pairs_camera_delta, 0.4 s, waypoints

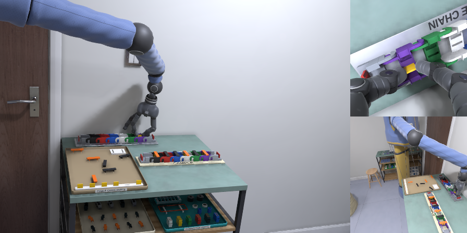R -175 86 1996, -29 89 36, -95 -32 3, 47, tips 0 -14 175, 15 20 179, -15 91 178. Base. Camera 717, 10 -95 -29

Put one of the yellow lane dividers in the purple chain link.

position x=+0 y=+0 z=+0 rotation rx=+0.0 ry=+0.0 rz=-0.1 grip=+11 thumb thumb_x=+0 thumb_y=-9 thumb_z=+0 index index_x=+0 index_y=+7 index_z=+0 middle middle_x=+0 middle_y=+0 middle_z=+0 | base forward=+0 left=+0 turn_left=+0.0
